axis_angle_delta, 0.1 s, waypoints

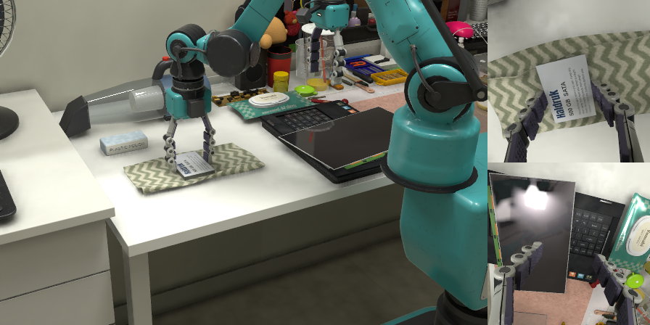R 429 140 161, 0 0 -100, 100 -1 0, 80. L 414 485 23, 0 0 -100, -1 -100 0, 69. Camera -734 978 672, 78 -42 -47, -47 -88 2

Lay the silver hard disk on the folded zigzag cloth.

right position: 0.1 0.0 0.1; rotation: 0.30 0.33 0.90 0.5
left position: 0.1 0.0 0.0; rotation: -0.54 0.26 0.80 0.4; gripper: 8.6
